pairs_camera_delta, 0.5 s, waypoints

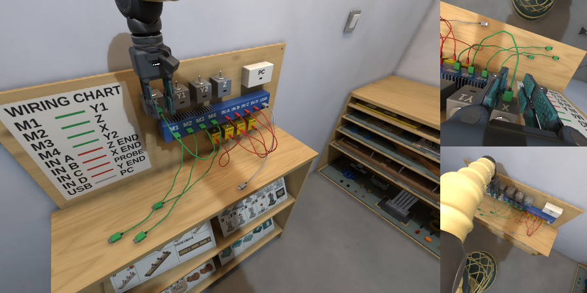R -155 -104 525, 0 77 64, -84 35 -42, 32. Camera 1387, 1 -77 -64

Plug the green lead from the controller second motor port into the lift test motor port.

position x=+3 y=-1 z=-7 rotation rx=-0.1 ry=+0.1 rz=-0.1
